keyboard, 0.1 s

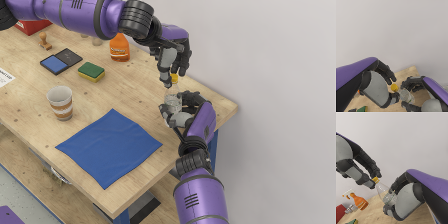R 5 1131 1177, -57 30 77, 79 -4 61, 51, tips 29 43 218, 36 121 219, 7 120 220, -21 116 212, -48 117 191. L 4 1008 1187, 3 100 -2, -45 -1 -89, 45, tips 26 -46 217, 42 -117 219, 11 -118 219, -17 -71 116, -37 -68 104. Camera 2129, -1 71 71, 100 1 0

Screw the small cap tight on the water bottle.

R> x15 L> s1 q6
